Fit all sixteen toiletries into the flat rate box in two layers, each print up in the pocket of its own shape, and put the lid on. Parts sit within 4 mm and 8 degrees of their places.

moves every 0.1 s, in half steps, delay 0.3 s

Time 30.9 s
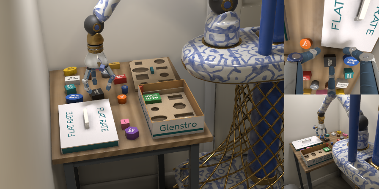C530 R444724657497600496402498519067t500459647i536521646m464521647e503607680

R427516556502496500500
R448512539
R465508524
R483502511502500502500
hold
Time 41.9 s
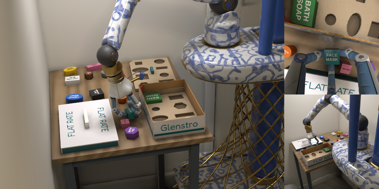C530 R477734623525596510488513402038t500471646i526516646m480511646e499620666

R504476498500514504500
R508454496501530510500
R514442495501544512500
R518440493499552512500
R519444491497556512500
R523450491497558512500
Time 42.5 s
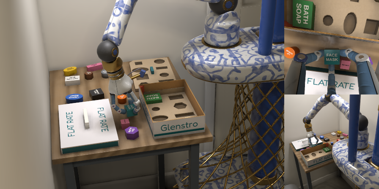C530 R478728623521598507473513405038t500471646i526516646m480511646e503611667

R529458488495558510500
R533464486492558508500i493494498m506498498
R535470484492558506500
R537478482492558504500
R543486479490558505500
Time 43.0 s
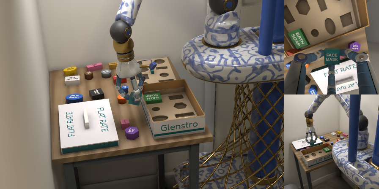C530 R484715620510599495427504432038t500471646i526516646m480511646e517595668

R545492479488558503500
R547498479486556501500
R549506477486556501500
R551514475484556499500
R553518475484554499500
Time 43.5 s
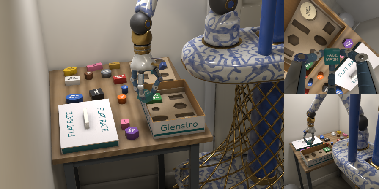C530 R494711615500599484403496475039t500471646i527516646m481512646e527587666

R549522477486544497500
R541522480490532497500
R523514491494518498500
R508504498
hold
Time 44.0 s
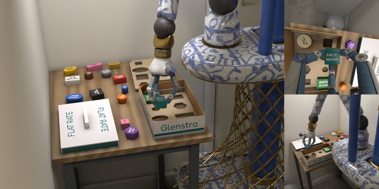C530 R507714607490596473403497525038t500471646i527516646m481512646e536585660

hold
R500520498502500498500m505496498
R500540494504502498500
R497550488504502498500
R497552486
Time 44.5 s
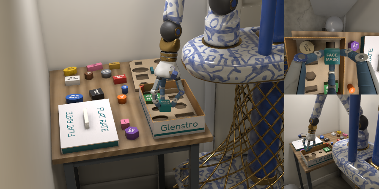C530 R510716606488595471406498533038t500471646i527516646m481512646e537585658

R495550486
R495544488
R500532492
R502518498
R500508500
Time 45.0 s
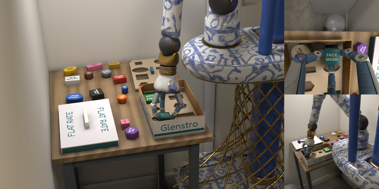C530 R509729603490596473406499534038t500471646i527516646m481511646e530594648

R500502502
hold
hold
Rt500505498i494496498m504498498
Rt500502500i498499500m501499500
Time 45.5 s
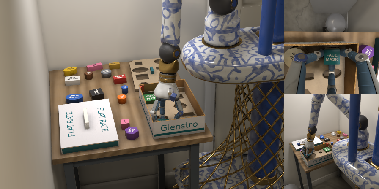C530 R509734602489596473406499534038t500471646i527516646m481511646e528598646

R500500500t500499500i501500500m499500500
Rt500499500i501500500m499501500
Rt500498500i502501500m498501500
Rt500498500i502501500m498501500
Rt500496500i504502500m497502500
Ri504502500
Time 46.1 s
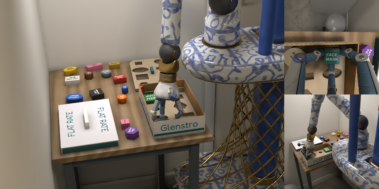C530 R509734602489596473406499534041t500470646i528516647m479512646e528598646

Rt500499500i504503500m498501500
hold
R500494500i503502500
R502470506i502502499
R503444514i502501499
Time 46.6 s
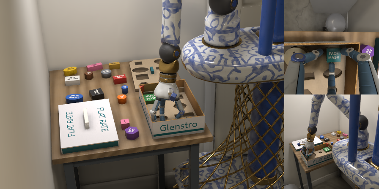C530 R509734602489596473406499534049t500466646i531518647m476514646e528598646

R505432518i499499500m496502500
R507436518i497498500m495503500
R505460512t500499500m495503500
hold
hold
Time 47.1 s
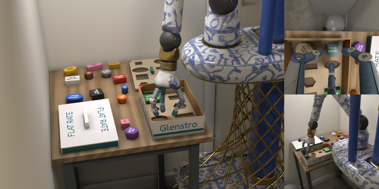C530 R510721606489596473406499534051t500467646i532519646m473515646e535588654

R500500500
R498498504t500502500i498499500m502499500
R487496523t500501500i499499500
R473494546504500500500t500505499i494497499m506497499
R458490573506498498500t500502500i498499500m501499500
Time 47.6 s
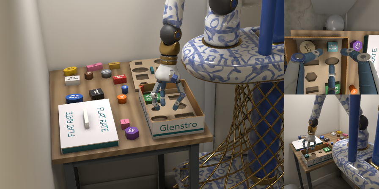C530 R510719606489596473406499534053t500466646i530518646m470517646e536587655

R445488591510498495500t500503499i497498499m503498499
R440486602512496495500t500500501i500500501m499501501e476492566
R438490606514496495500e477494559
R438492606514496495500t500499501e481498549
R438496604516496495500e480504539
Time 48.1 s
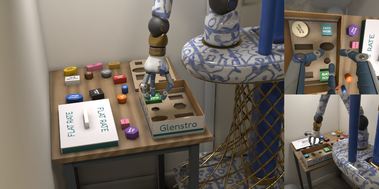C530 R499716627492597479405499532044t500470646i526515646m474515646e530584669

R438504606516496495500
R438512604516496497500
R440522600514496497500
R445532591514498497500
R456540575510498497500
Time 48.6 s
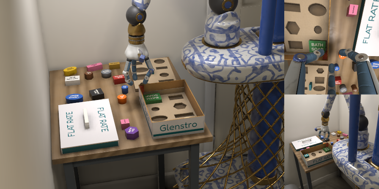C530 R482717656497600491404500528046t500469647i527516647m473516647e524586681

R469544554508498498500
R480540533
R489530517
R496516506502500502500
hold
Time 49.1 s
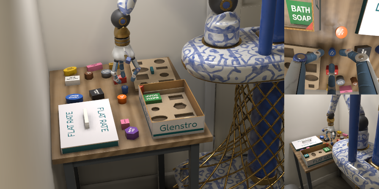C530 R472727674501600499404501526046t500469647i527516647m473516647e513595685

hold
hold
R500522500t500503500i498498500m503498500
R502540498t500506500i496497500m504497500
R502536498i496497500m504497500
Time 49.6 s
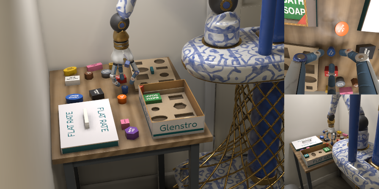C530 R471729675500600500404500526046t500469647i527516647m473516647e511596685

R502520500t500506500i495498500m505497500
R502508502t500506500i495498500m505497500
Rt500506500i495498500m505497500
R500500500t500506500i496497500m505497500
Rt500506500i496497500m505497500
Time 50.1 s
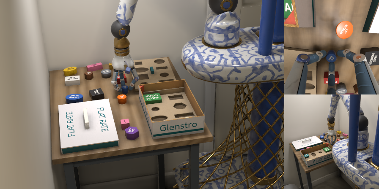C530 R472736674500600500404500526033t500476647i522513647m478512647e507601683

Rt500502499i499499499m502499499
R500496500t500504498i494497497m506497497
R502470498500498500500t500507496i490494495m510494495
R508440492500494500500t500509496i488493495m512493494
R526422466500486500500t500509496
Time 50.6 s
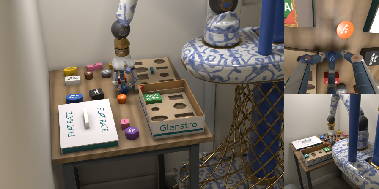C530 R472736675500600500404500526024t500481647i518511647m482511647e507601683

R545418439500478498500i489494495
R561430416500472498500
R571448404500468500500
R576468397500468500500
R576484399500470498500
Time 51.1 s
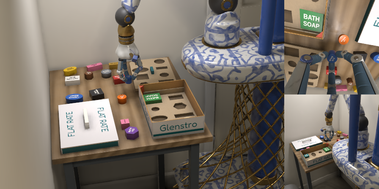C530 R478719665499600500401499514023t500482647i518510647m483510647e519590682

R567498410500474498500
R554510427500482498500
R537516450500490498500
R522516471500494498500
R509510487
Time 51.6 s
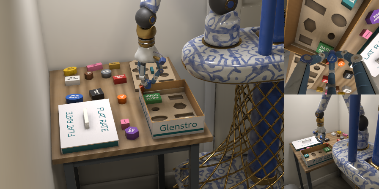C530 R497713640499600500401499487023t500482647i518510647m483510647e531583671

hold
R500500500498500500500
hold
hold
R502528504498500498500
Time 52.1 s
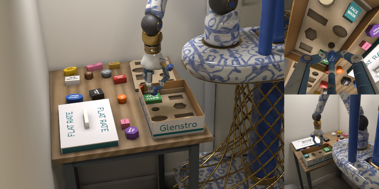C530 R501716634500600500401500484023t500482647i518510647m483510647e531585666

R502556506496500496500
R502568502496500496500
R502564500
R502548500
R500532500
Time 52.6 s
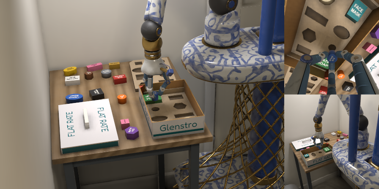C530 R502724635502600498401502484023t500482647i518510647m483510647e527588664

R500522500
R502516500
R500508500
hold
hold
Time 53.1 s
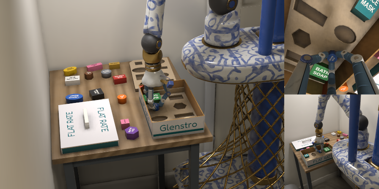C530 R502735634502600498401502484023t500482647i518510647m483510647e520597658

Rt500504498i494497497m505496497
Rt500501500i499500500m500500501
Rt500499500i501501500m499501500
Rt500499500i501501500m499501500
Rt500498500i502501500m499501500
Rt500497500i502501500m498501500
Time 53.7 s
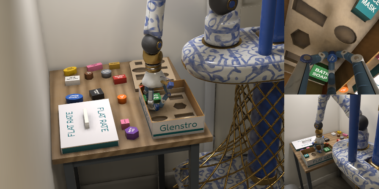C530 R502735634502600497401502484024t500481647i519511647m482510647e519597658

Ri502501500
Rt500497500i501500500
hold
Ri499500500
R500486500
R500460500e515472525
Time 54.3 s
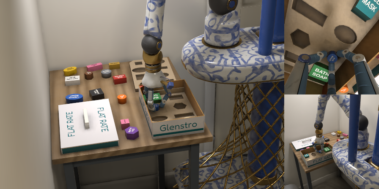C530 R502736634502600498401502484031t500477647i521512647m480512647e519597658

R500438502e526460537
R500430502e534456540
R498444502
R498474500
hold
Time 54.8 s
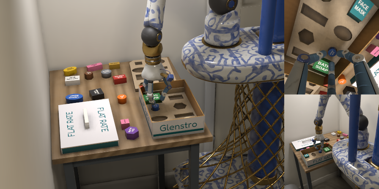C530 R502726635502600497401501484031t500476647i520512647m479512647e523592663

R500500500
hold
R489496511t500495500i504502500m496503500
R470494528500498500500t500490500i509505500m491506500
R447492551500496502500t500486500i513507500m487507500
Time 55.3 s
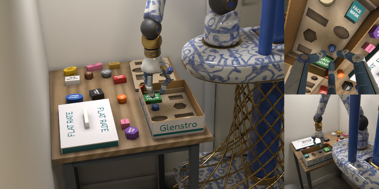C530 R502721635502600497401502484031t500476647i520512647m479512647e527587667

R428492570500494504500
R417494583500492504500
R411498587498490502500
R409502587498490504500
R407502590500490506500
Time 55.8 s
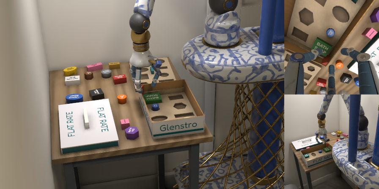C530 R487719649500600497402500479060t500462647i533519647m467519647e522588677

R409504587500488506500
R411506589500488506500
R409506589500488506500
R409508587500488506500
R409510587500488506500
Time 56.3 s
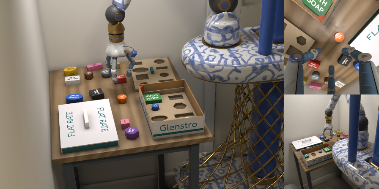C530 R465720671498600496405497470062t500461647i534519647m466519647e514593691

R409510587498490506500
R411510587498490506500
R411514587500490506500
R411516585500490506500
R413518583500490506500
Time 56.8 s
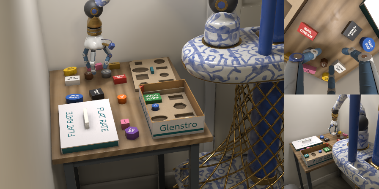C530 R438722698495600495409493459062t500461647i534519647m466519647e503609709

R420518577502492506500
R432520562502496506500
R449518545500498504500
R466516530500498504500
R481512517
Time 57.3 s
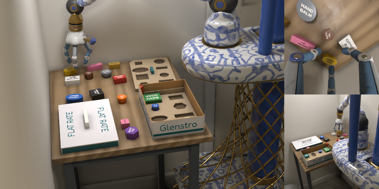C530 R417727718492600494413490452062t500461647i534519647m466519647e496627717

hold
hold
hold
hold
hold
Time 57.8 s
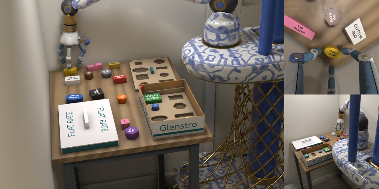C530 R411730724491599494414489451062t500461647i534519647m466519647e493640718

R500522500500498500500t500504500i497498500m503499500
R502542500500496500500t500506500i495497500m505498500
R502538500t500506500
R502520500t500506500i495497500m505497500
R502510500t500506500i495497500m505497500
Rt500506500i495497500m505497500
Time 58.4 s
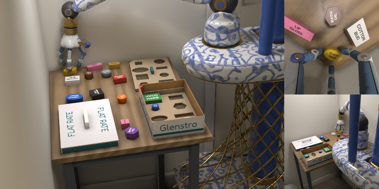C530 R411735724491599494414489449054t500466647i531518647m469518647e492644717

Rt500506500i495497500m505497500
Rt500506500i495497500m505497500
Rt500502499i498499499m502499499
R500494500t500504498i494497497m506497497
R504472496t500507497i490494496m510494496
